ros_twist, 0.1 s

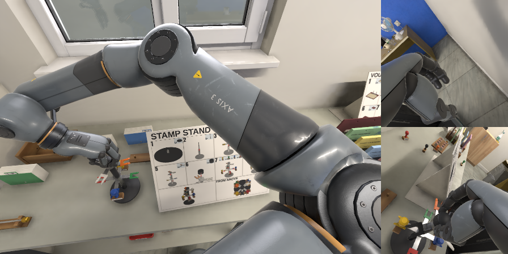R 472 52 212, 0 0 -100, -44 -90 0, 20, tips 18 29 124, 25 66 125, 6 64 125, -14 42 56. L 379 446 262, 0 0 -100, 91 -42 0, 42, tips 16 -18 123, 26 -76 124, 6 -76 124, -13 -40 67. Base. Camera 122 -39 622, 61 -35 -72, -49 -87 0

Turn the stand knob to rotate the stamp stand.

right_twist: {linear: {x: -0.008, y: 0.005, z: -0.002}, angular: {x: 0.00, y: 0.00, z: -0.59}}
right_gripper: {position: 0.005}
right_thumb: {thumb_x: 0.000, thumb_y: 0.000, thumb_z: 0.000}
right_index: {index_x: 0.000, index_y: 0.000, index_z: 0.000}
right_middle: {middle_x: 0.000, middle_y: 0.000, middle_z: 0.000}
right_ring: {ring_x: 0.000, ring_y: 0.000, ring_z: 0.000}
left_twist: {linear: {x: 0.000, y: 0.000, z: 0.000}, angular: {x: 0.00, y: 0.00, z: 0.00}}
left_gripper: {position: 0.042}
left_thumb: {thumb_x: 0.000, thumb_y: 0.000, thumb_z: 0.000}
left_index: {index_x: 0.000, index_y: 0.000, index_z: 0.000}
left_middle: {middle_x: 0.000, middle_y: 0.000, middle_z: 0.000}
left_ring: {ring_x: 0.000, ring_y: 0.000, ring_z: 0.000}
cmd_vel: {linear: {x: 0.000, y: 0.000}, angular: {z: 0.00}}
